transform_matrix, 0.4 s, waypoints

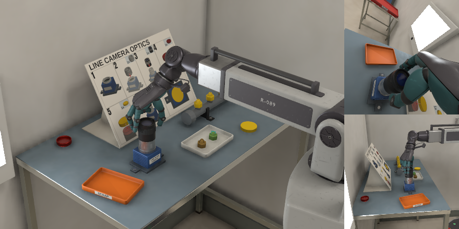R 645 -9 146, 1 0 -100, 62 79 0, 70, tips 15 5 122, 23 90 123, 6 90 123, -8 31 78, -18 33 70. Camera -174 1270 1079, 43 -75 -51, -87 -50 1
matrix: -0.788 0.615 0.006 0.645 0.615 0.788 -0.002 -0.009 -0.006 0.002 -1.000 0.146; gripper: 0.070; thumb: 0.015 0.005 0.122; index: 0.023 0.090 0.123; middle: 0.006 0.090 0.123; ring: -0.008 0.031 0.078; little: -0.018 0.033 0.070

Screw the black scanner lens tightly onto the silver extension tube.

matrix: -0.977 0.214 0.003 0.646 0.214 0.977 0.000 -0.009 -0.003 0.001 -1.000 0.146; index: 0.023 0.089 0.123; ring: -0.009 0.031 0.077
